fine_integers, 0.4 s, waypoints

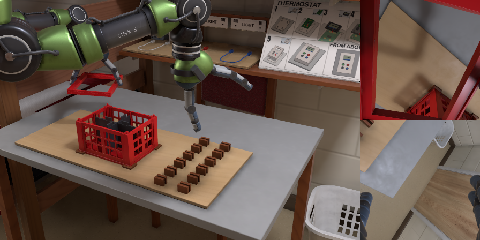R 591 -319 279, 59 -11 -80, 79 -15 60, 126, tips 0 -75 146, 12 74 147, -12 74 147. L 508 331 154, -8 0 -100, 89 -44 -7, 126, tips 0 86 139, 12 -81 142, -12 -84 140. Base. Camera 94 -1011 626, 45 79 -41, 87 -50 -1
59126,-31893,27902,19996,16502,5514,12610,0,-7488,14558,1152,7369,14671,-1152,7369,14671,50761,33110,15366,-26291,-16347,988,12610,0,8573,13891,1151,-8146,14174,-1152,-8394,14033,0,0,0

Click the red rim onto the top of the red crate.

59170,-31921,27884,19991,16502,5520,12610,0,-7483,14560,1152,7360,14675,-1152,7360,14675,49577,19945,15833,-31005,-1478,435,12610,0,7855,14264,1151,-7791,14392,-1151,-7640,14395,4,-3,1
